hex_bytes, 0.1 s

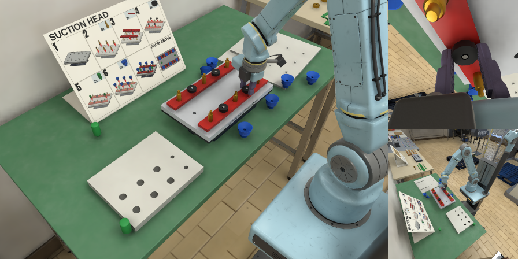R 173 664 783, 0 100 0, -56 0 83, 27. Base. Camera 769, 0 73 68, 100 0 0

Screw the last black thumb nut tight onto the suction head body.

8268078017F37FEA9CFFF800800800
